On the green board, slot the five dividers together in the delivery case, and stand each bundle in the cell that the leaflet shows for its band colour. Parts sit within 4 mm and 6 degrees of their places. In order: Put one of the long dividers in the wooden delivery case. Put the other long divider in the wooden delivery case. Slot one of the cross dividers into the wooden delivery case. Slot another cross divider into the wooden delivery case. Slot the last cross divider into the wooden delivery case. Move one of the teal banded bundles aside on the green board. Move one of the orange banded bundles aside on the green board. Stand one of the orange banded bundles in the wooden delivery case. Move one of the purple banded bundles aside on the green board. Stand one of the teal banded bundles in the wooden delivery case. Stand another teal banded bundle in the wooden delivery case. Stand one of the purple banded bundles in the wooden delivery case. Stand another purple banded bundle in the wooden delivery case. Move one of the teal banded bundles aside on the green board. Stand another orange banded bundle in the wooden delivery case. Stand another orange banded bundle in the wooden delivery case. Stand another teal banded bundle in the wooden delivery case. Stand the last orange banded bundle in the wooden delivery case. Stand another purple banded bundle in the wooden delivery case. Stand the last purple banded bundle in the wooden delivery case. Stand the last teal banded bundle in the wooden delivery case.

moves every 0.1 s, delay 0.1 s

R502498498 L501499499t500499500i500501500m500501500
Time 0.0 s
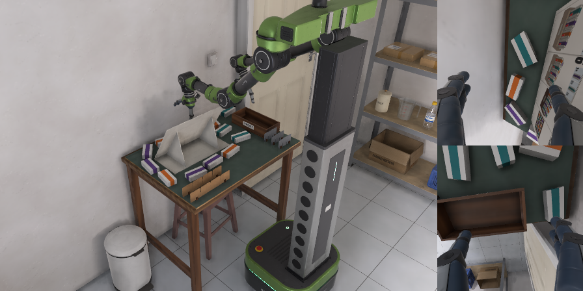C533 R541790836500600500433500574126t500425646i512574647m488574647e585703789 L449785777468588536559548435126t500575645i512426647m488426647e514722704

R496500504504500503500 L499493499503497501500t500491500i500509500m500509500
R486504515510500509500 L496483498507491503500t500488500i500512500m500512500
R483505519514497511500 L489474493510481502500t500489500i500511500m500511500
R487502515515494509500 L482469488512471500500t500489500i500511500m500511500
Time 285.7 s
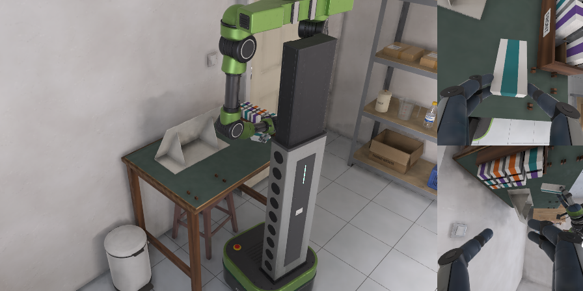C533 R604750827415547474539522411057t500462646i512537647m488537647e621732747 L569806750477587543557476579049t500532645i512466647m488466647e513735655

L507468529495472468500
L505470530495472468500
L503471533496473467500
L501472534497473467500
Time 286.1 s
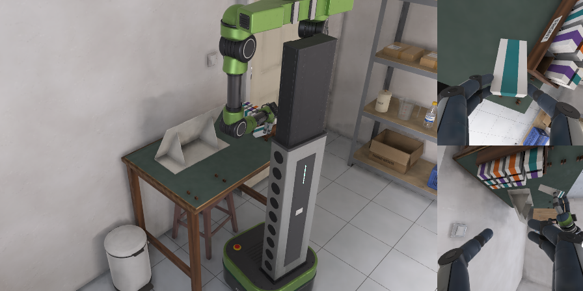C533 R604750827415547474539522411057t500462646i512537647m488537647e621732747 L572797760499594533518468593049t500532645i512466647m488466647e517736658

L499473536498473467500
L498474537498473467500
L496477537498472467500
L495479538499472467500
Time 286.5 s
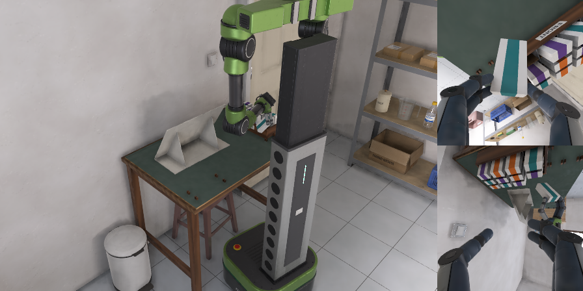C533 R604750827415547474539522411057t500462646i512537647m488537647e621732747 L572789773525591534477472593049t500532645i512466647m488466647e520736662

L493484537499472468500
L493489537500472469500
L492501531500475473500
L493510524500479478500
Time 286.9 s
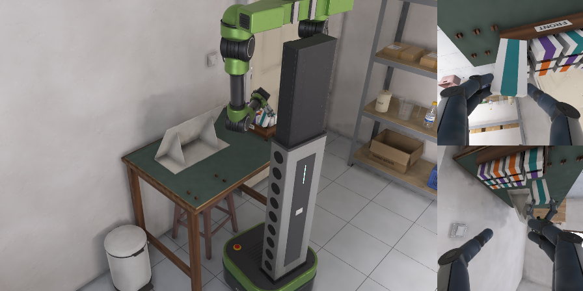C533 R604750827415547474539522411057t500462646i512537647m488537647e621732747 L570785784542580542445486582049t500532645i512466647m488466647e522736666

L495512514500486486500
hold
hold
hold
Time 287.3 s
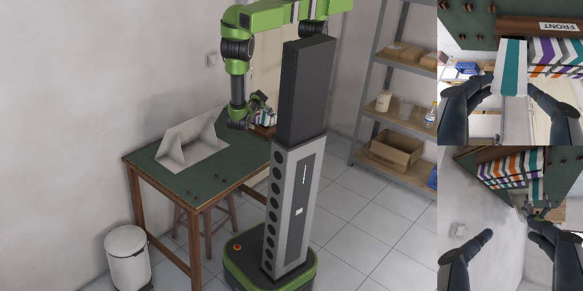C533 R604750827415547474539522411057t500462646i512537647m488537647e621732747 L569788790547573549431496573049t500532645i512466647m488466647e523735669

hold
L502503498502500499500
L504507499504500498500
L504511498504500498500
L502514498
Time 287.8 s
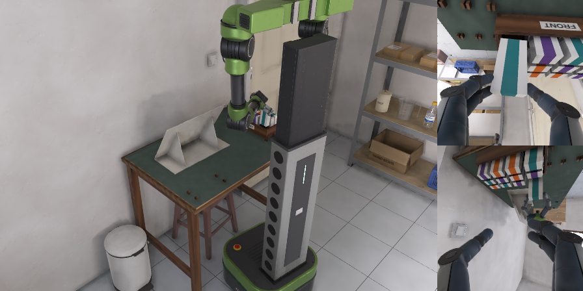C533 R604750827415547474539522411057t500462646i512537647m488537647e621732747 L570789790548572550431495572049t500532645i512466647m488466647e523735669

L501518498t500474492i500525493m500525493
L500522498
L500526499
L499528499
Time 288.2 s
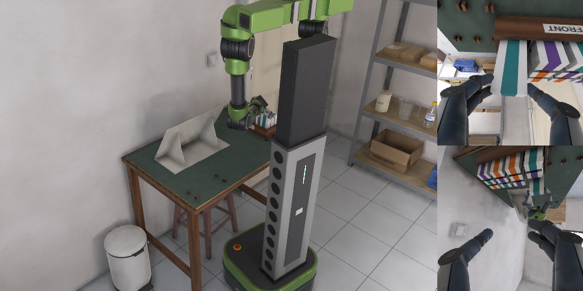C533 R604750827415547474539522411057t500462646i512537647m488537647e621732747 L570795789549570552431494572049t500532645i512466647m488466646e524735671

L499525499
L499520498
L500515498
L500513498t500480495i500519496m500519496
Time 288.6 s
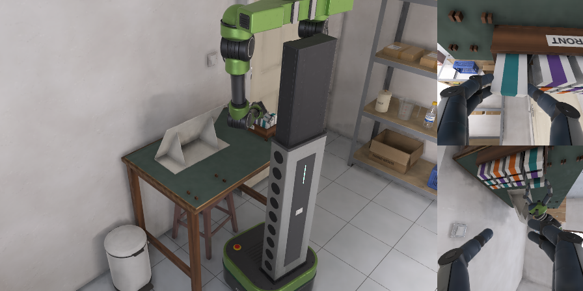C533 R604750827415547474539522411057t500462646i512537647m488537647e621732747 L570804790549570552431494572049t500532645i512466647m488466646e525735673

L500509498t500493499i500507499m500507499
Lt500501500i500499500m500499500
L500501498t500502500i500498500m500498500
L501500497t500502500i500497500m500497500
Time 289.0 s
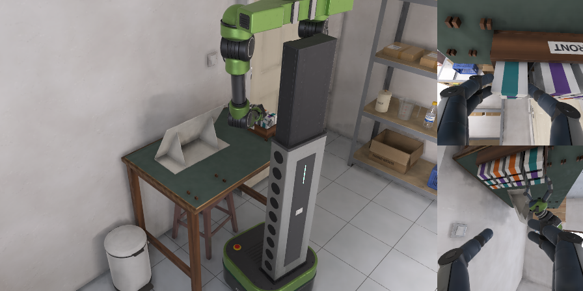C533 R604750827415547474539522411057t500462646i512537647m488537647e621732747 L570806790549570552431494572052t500534645i512465647m488465647e525735674

hold
hold
Lm500499500
Lm500501500
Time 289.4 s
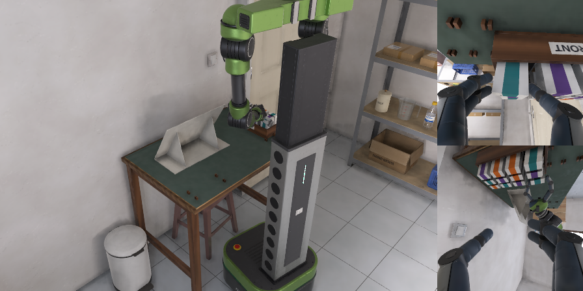C533 R604750827415547474539522411057t500462646i512537647m488537647e621732747 L571807789549570552431494572056t500537645i512463647m488464647e525735674

Lt500499499m500501500
hold
L499496499t500498499
L498490499
L497483500501500501500t500498500
L496479500
L496476499t500509501i500492500m500492500
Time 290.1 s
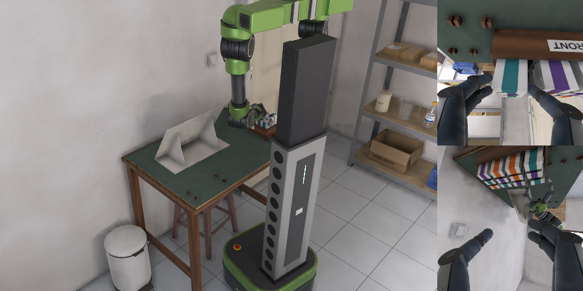C533 R604750827415547474539522411057t500462646i512537647m488537647e621732747 L570803789548570552431493572054t500535644i512463647m488464647e524735672

L494472498t500519501i500484500m500483500
L492465501499500500500
L487456506496500501500
L483445513493499501500
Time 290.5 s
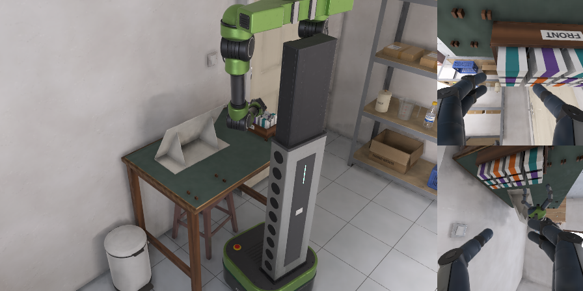C533 R604750826415547474539522411057t500462646i512537647m488537647e621732747 L568794790548571552431493572085t500551645i512449647m488449647e523735669

L479434518489499502500
L478434518487499502500
L480442514486499503500
L484459508489500502500
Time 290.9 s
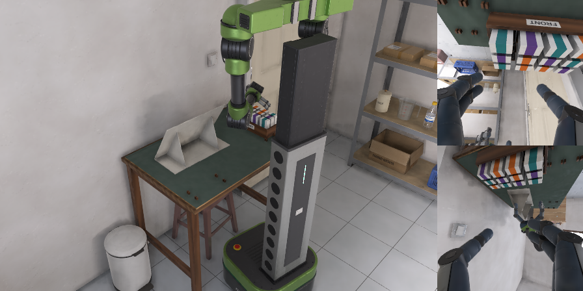C533 R604750827415547474539522411057t500462646i512537647m488537647e621732747 L561774795546577544430500571089t500554645i512448647m488447647e524735676

hold
L496490499497500501500
hold
hold
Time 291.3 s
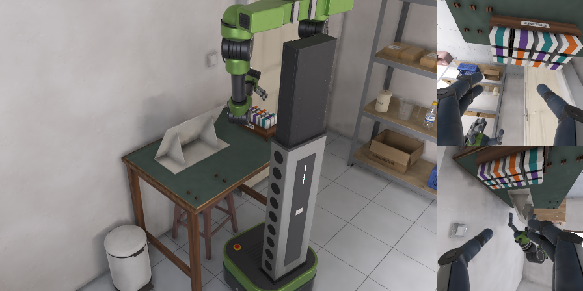C533 R604750827415547474539522411057t500462646i512537647m488537647e621732747 L558767797544581538430505571089t500554645i512448647m488447647e525734680

hold
hold
hold
hold
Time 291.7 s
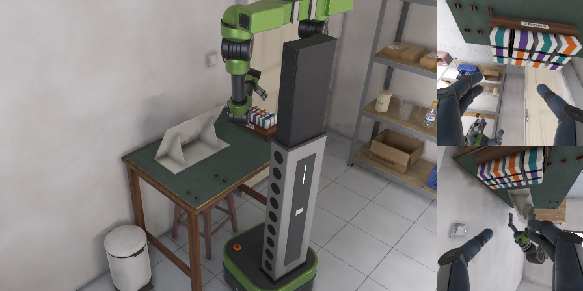C533 R604750826415547474539522411057t500462646i512537647m488537647e621732747 L558766797544582538430505571089t500554645i512448647m488447647e525734680

hold
hold
hold
hold
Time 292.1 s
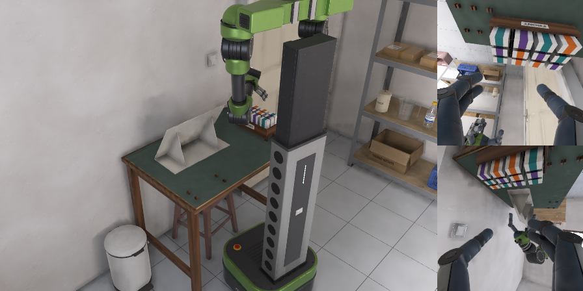C533 R604750827415547474539522411057t500462646i512537647m488537647e621732747 L558766797544582538430505571089t500554645i512448647m488447647e525734680

done
